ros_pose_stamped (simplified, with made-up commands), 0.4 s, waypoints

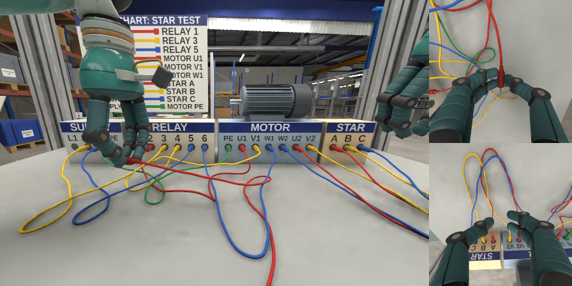R 441 -311 148, 23 0 -97, 1 100 1, 22, tips 0 -20 146, 12 19 147, -12 19 147. L 433 143 102, -1 2 -100, -99 15 1, 7, tips 0 13 145, 12 -11 146, -12 -11 146. Base. Head 0 15. Camera 199 0 184, 97 0 -26, 0 -100 0
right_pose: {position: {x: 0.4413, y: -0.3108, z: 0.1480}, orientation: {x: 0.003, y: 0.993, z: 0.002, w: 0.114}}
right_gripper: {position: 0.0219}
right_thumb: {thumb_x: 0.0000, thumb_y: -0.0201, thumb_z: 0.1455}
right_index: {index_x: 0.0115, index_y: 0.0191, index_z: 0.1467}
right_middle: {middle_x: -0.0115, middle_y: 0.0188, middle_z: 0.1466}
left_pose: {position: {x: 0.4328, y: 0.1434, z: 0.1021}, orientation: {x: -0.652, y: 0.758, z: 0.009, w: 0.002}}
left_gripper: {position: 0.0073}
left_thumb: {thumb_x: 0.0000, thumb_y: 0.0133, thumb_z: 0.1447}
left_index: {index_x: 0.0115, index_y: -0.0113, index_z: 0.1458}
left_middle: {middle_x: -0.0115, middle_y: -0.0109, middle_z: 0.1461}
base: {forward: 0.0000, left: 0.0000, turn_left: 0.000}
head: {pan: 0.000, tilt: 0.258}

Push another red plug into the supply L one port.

right_pose: {position: {x: 0.4414, y: -0.3109, z: 0.1477}, orientation: {x: 0.003, y: 0.993, z: 0.002, w: 0.114}}
right_gripper: {position: 0.0223}
right_thumb: {thumb_x: 0.0000, thumb_y: -0.0208, thumb_z: 0.1452}
right_index: {index_x: 0.0115, index_y: 0.0187, index_z: 0.1468}
right_middle: {middle_x: -0.0115, middle_y: 0.0189, middle_z: 0.1465}
left_pose: {position: {x: 0.4847, y: 0.2272, z: 0.1008}, orientation: {x: -0.473, y: 0.881, z: 0.009, w: 0.008}}
left_gripper: {position: 0.0000}
left_thumb: {thumb_x: 0.0000, thumb_y: 0.0034, thumb_z: 0.1405}
left_index: {index_x: 0.0115, index_y: -0.0044, index_z: 0.1430}
left_middle: {middle_x: -0.0115, middle_y: -0.0039, middle_z: 0.1435}
base: {forward: -0.0002, left: -0.0001, turn_left: 0.000}
